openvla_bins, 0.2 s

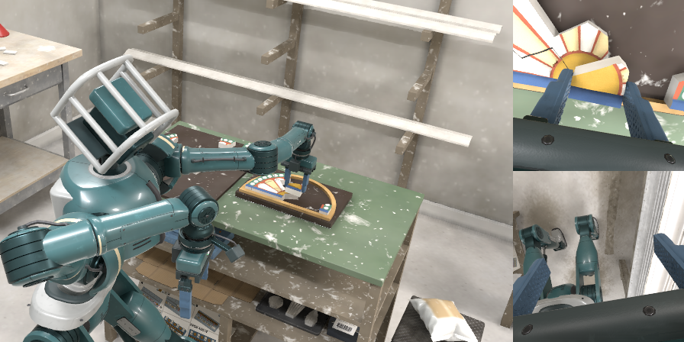R -125 245 1217, -8 86 50, -20 48 -86, 110. L 134 50 2062, -8 86 50, 88 30 -37, 53. Base. Camera 1965, 8 -86 -50

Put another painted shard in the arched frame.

128 128 128 128 128 128 255 128 128 128 128 128 128 103 130 120 128
